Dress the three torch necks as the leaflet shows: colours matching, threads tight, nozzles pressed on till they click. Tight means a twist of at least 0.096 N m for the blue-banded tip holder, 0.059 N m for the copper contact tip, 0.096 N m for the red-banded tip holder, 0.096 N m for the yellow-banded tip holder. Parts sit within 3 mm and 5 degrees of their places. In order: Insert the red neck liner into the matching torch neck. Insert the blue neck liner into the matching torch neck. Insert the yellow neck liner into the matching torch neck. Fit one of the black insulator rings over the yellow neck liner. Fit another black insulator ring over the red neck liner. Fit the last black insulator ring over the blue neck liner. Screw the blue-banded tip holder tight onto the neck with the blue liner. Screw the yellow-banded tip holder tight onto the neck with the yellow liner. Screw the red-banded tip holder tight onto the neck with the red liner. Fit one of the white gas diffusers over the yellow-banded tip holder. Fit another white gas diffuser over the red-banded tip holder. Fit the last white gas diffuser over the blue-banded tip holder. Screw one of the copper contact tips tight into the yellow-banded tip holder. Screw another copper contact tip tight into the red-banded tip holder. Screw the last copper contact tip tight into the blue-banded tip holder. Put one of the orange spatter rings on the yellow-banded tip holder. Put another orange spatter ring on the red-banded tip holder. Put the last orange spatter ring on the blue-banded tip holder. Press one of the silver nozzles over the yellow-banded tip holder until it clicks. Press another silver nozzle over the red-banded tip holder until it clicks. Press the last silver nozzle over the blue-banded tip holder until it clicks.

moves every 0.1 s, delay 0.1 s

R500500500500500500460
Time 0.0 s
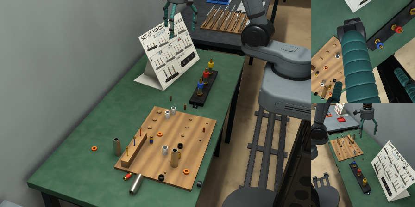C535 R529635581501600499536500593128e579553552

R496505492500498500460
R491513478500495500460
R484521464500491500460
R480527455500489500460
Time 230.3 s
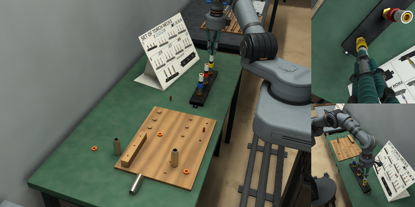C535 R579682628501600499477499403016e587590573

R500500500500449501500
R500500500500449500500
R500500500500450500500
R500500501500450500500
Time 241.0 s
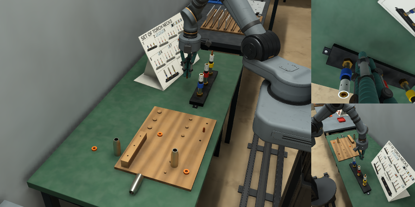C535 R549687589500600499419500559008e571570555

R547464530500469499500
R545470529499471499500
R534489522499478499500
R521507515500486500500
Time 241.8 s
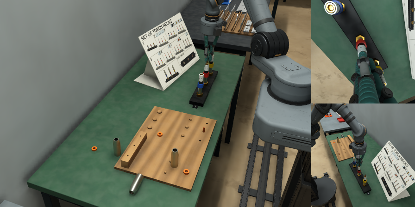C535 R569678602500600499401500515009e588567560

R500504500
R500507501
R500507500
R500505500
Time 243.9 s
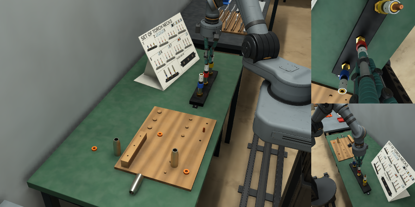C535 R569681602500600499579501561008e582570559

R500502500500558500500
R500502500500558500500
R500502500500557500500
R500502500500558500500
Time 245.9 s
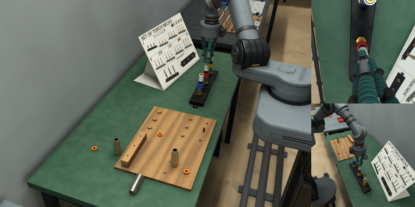C535 R569682602501600499418500443016e577576553

R500501500500444500500
R500501500500442500500
R500500500500442500500
R500499501500442500500
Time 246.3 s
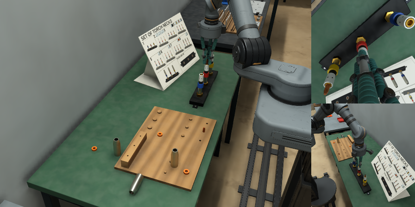C535 R569682602501600500490500401016e578574554

R500500500499443500500
R500500500499443500500
R500500500500443501500
R500500500500442501500
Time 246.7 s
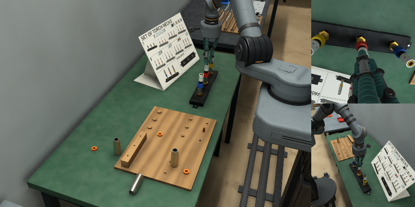C535 R569682602500600500570500428016e580572556

R500500500500442500500
R500500500500442500500
R500500500499443500500
R500500500499443500500
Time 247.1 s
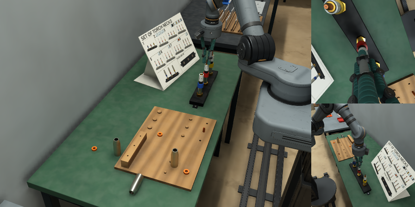C535 R569682602500600499600500508016e581571558

R500500500500442500500
R500500500500443500500
R500500500500443500500
R500501500500442500500
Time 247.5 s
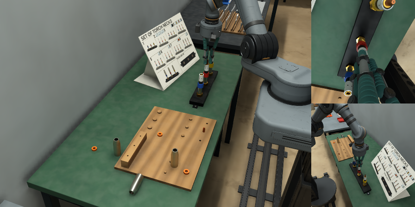C535 R569682602500600499557501582016e583570559

R500501500499443500500
R500500500499443500500
R500500500500442500500
R500500500500442500500
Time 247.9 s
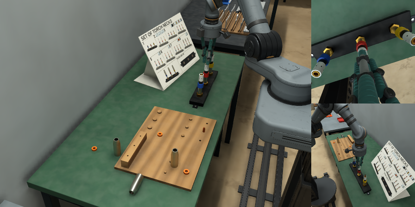C535 R569682602500600499473501596016e584569560

R500500500500443500500
R500500500500442500500
R500500500500442500500
R500500500500446500484
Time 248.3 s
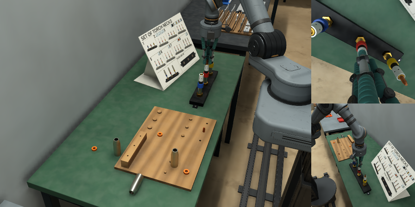C535 R569682602501600499409501540016e586569561

R500500500500467500500
R500500500500489500500
hold
hold
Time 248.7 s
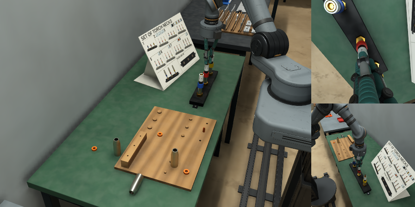C535 R569682602501600499401501511009e587569561

hold
hold
hold
R500499500500525500500
R500499500500549501500
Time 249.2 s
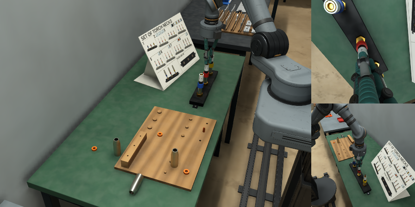C535 R569682602501600499404501527009e586569561

R500500500500557501500
R500500500500557500500
R500500500500557500500
R500500500500558500500
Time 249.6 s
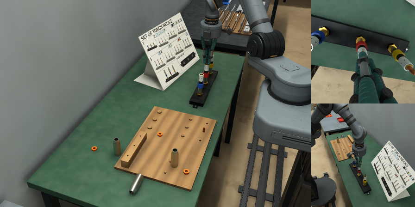C535 R569682602500600499459501591008e585569561

R500499500500557500500
R500499500500557500500
R500499500500558500500
R500499500500557500500
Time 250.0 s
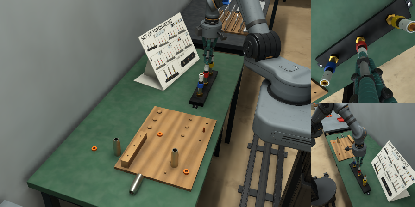C535 R569682602500600499543501590008e583570560

R500499500500558500500
R500499500501557500500
R500499500501557500500
R500499500500557500500
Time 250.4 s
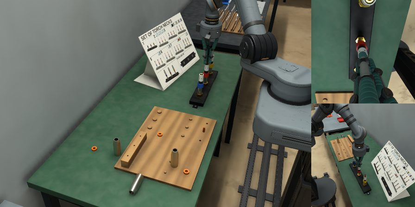C535 R569682602500600499597500524008e581571558

R500499500500558500500
R500499500501557500500
R500499500501557500500
R500499500500557500500
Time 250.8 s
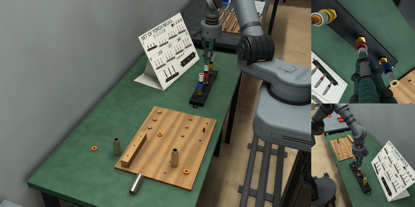C535 R569682602500600500581500441009e580572557

R500499500500558500500
R500499500500557500500
R500499500501557500500
R501499500500557499500
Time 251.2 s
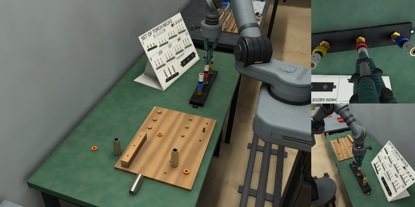C535 R569682602500600500506500400008e579574555

R501499500500558499500
R501499500500558500500
R501499500501557500500
R501499500500554500510
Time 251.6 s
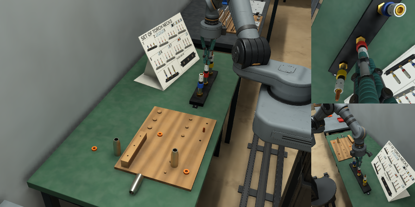C535 R569682602500600500427500432008e578576554

R501499500500533500507
R501499500500511499500
hold
R498501500500496500500
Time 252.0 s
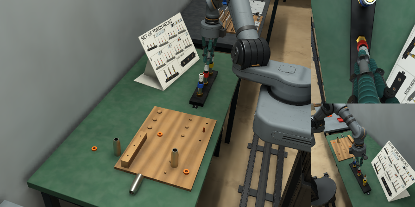C535 R569682602501600499410500457016e577576553

R499501500500475500500
R500500499500453500500
R500500500500444500500
R500500500500443500500
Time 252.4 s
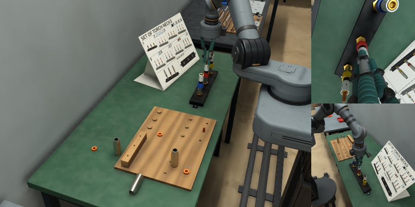C535 R569682602501600500449500414016e578575554

R500500500499443500500
R500500500500442500500
R500500500500442500500
R500500500500442500500
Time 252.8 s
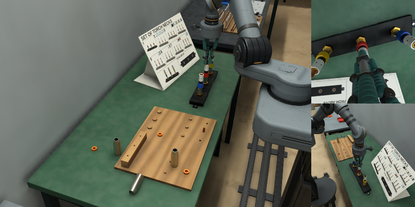C535 R569682602500600500534500406016e579573555

R500500500499443500500
R500500500499443500500
R500500500500442501500
R500500500500443501500
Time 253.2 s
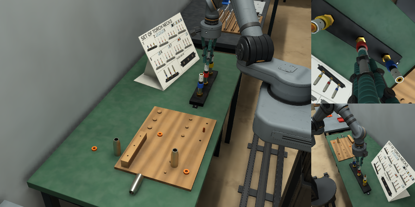C535 R569682602500600500594500466016e580572557

R500500500500443500500
R500500500500442500500
R500500500499442500500
R500500500499443500500
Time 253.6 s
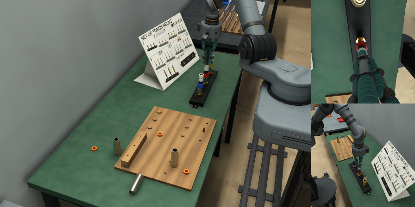C535 R569682602500600499586501551016e582570559

R500500500500443500500
R500500500500442500500
R500500500500442500500
R500500500500443500500
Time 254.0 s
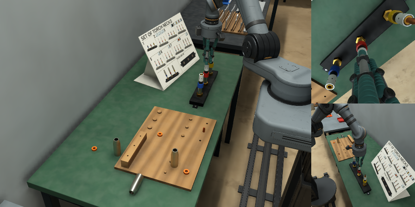C535 R569682602500600499515501599016e583570560

R500500500500443500500
R500500500500443500500
R500500500499443500500
R500500500499442500500
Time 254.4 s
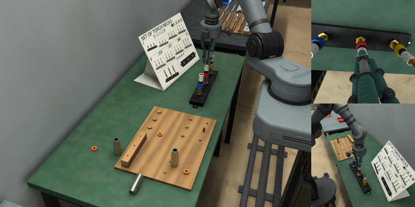C535 R569682602500600499434501575016e585569561

R500500500500442500500
R500500500500447500484
R500500500500467500500
R500500500500489500500
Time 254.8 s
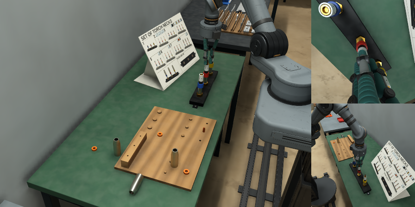C535 R569682602501600499401501513011e587569562

hold
hold
hold
hold
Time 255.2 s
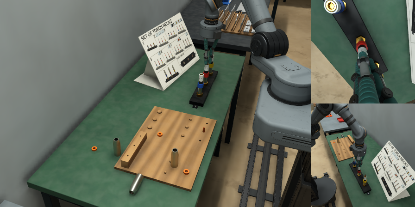C535 R569682602501600499401501511008e587569562

hold
R500500500500524500500
R500500500500549500500
R500500500500557500500
R500500500500557500500
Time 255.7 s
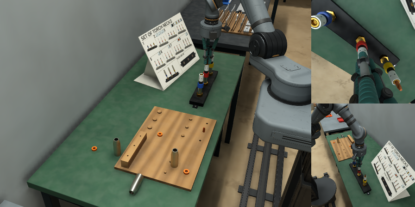C535 R569682602500600499423501564008e586570561

R500500500500557500500
R500500500500558500500
R500500500500558500500
R500500500500557500500
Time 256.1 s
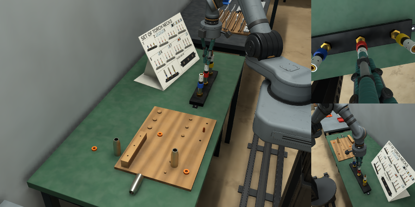C535 R569682602500600499501501600008e584570560

R500500500500557500500
R500500500500557500500
R500500500500558500500
R500500500500558500500
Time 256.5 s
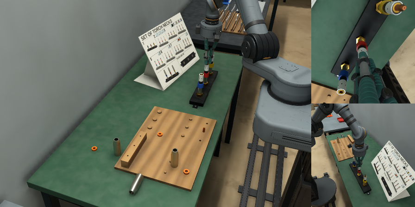C535 R569682602499600499577501563008e582570559

R500500500500557500500
R500500500500557500500
R500500500500558500500
R500500500500558500500
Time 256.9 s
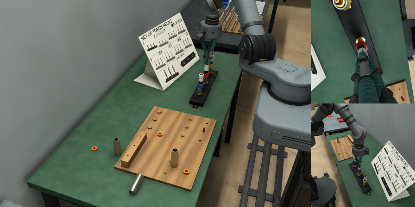C535 R569682602499600499598501481008e581571558

R500500500500557500500
R500500500500557499500
R500500500500557499500
R500500500501558500500
